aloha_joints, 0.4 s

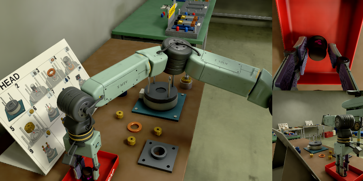R joints 10 102 -95 78 -77 88 -24, 750 292 36, 0 0 -100, -100 -2 0, 39. Torso joints 615. Base. Camera 451 713 643, 28 -79 -55, -95 -32 -1
[0.175, 1.787, -1.659, 1.364, -1.342, 1.531, -0.413, 0.32, 0.615, 0.000, 0.000, 0.000]

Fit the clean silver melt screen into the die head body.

[0.178, 1.812, -1.639, 1.356, -1.322, 1.557, -0.411, 0.33, 0.615, 0.000, 0.000, 0.000]
